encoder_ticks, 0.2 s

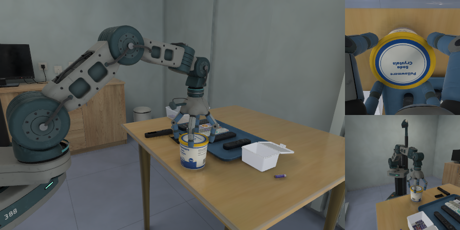R joints -22 -31 45 65 0 69 -38, 513 454 118, 0 0 -100, 0 100 0, 112, tips 0 -65 157, 66 0 158, 0 66 158, -66 0 158. Torso joints 525. Camera 619 -315 443, -23 93 -30, 97 24 1
1798,1698,2563,2789,2050,2839,1620,112,0,-65,157,66,0,158,0,66,158,-66,0,158,525

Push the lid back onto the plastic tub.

1798,1699,2564,2789,2048,2839,1622,119,0,-69,157,70,0,158,0,71,157,-71,0,158,525
